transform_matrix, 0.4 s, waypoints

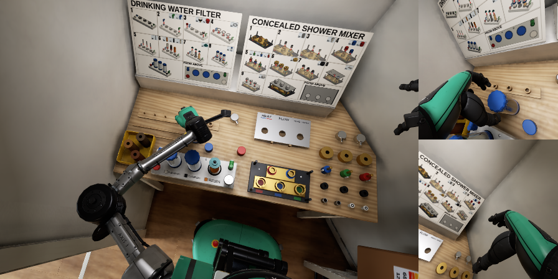R 585 -208 466, 21 0 -98, 98 0 21, 96, tips 15 -12 123, 21 106 124, 4 106 125, -13 107 122, -28 104 102. L 525 348 166, 0 0 -100, -73 -69 0, 66, tips 15 -6 125, 24 -87 126, 6 -87 125, -10 -40 66, -22 -39 60. Base. Camera 204 191 1023, 30 9 -95, 25 -97 -1
right matrix: 0.000 0.979 0.206 0.585 1.000 0.000 -0.003 -0.208 -0.003 0.206 -0.979 0.466; gripper: 0.096; thumb: 0.015 -0.012 0.123; index: 0.021 0.106 0.124; middle: 0.004 0.106 0.125; ring: -0.013 0.107 0.122; little: -0.028 0.104 0.102
left matrix: 0.688 -0.725 -0.001 0.525 -0.725 -0.688 -0.004 0.348 0.003 0.004 -1.000 0.166; gripper: 0.066; thumb: 0.015 -0.006 0.125; index: 0.024 -0.087 0.126; middle: 0.006 -0.087 0.125; ring: -0.010 -0.040 0.066; little: -0.022 -0.039 0.060
base: 0.000 0.000 0.000

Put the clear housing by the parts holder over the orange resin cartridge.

right matrix: 0.000 0.979 0.206 0.585 1.000 0.001 -0.003 -0.208 -0.003 0.206 -0.979 0.465
left matrix: 0.687 -0.727 0.002 0.528 -0.727 -0.687 -0.002 0.347 0.003 0.000 -1.000 0.138; index: 0.024 -0.086 0.126; middle: 0.006 -0.086 0.125; ring: -0.010 -0.041 0.065; little: -0.021 -0.039 0.059
